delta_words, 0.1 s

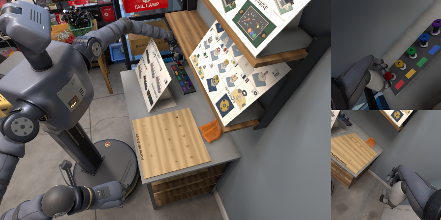R -177 730 165, 0 100 1, 93 0 38, 11, tips 17 28 107, 17 66 108, 6 43 74, -10 40 66, -21 39 60. L 93 1012 1172, -14 99 -1, -99 -14 -7, 25, tips 15 -27 124, 24 -67 125, 6 -66 125, -10 -43 58, -21 -41 52. Base. Camera 1082, -1 81 58, 100 1 0

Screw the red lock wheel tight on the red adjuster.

R right 0 open 1t500500500i500500500m500500499r500500500l500500499 L up 6 near 1 ccw 16 open 5t500503500i500499500m500499500r500501502l500501502 B500500500
